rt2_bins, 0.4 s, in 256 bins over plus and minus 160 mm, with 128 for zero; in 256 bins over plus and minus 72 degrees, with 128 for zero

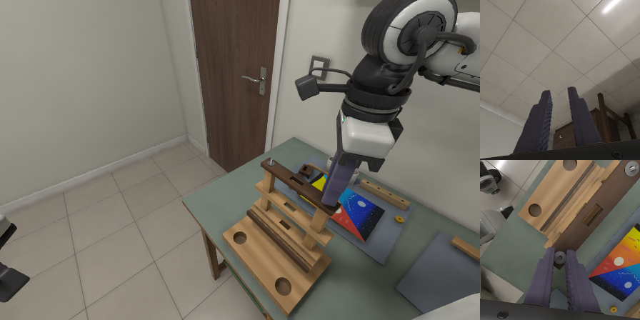R 320 -272 1093, 0 0 -100, 77 -64 0, 16. L 386 307 1013, 27 36 -89, -92 36 -13, 24. Base. Head -20 40. Camera 150 -29 1378, 72 -26 -64, -34 -94 0

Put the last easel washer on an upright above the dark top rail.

0 128 128 128 128 128 128 234 128 128 128 128 128 128 208 128 128 128 128 128
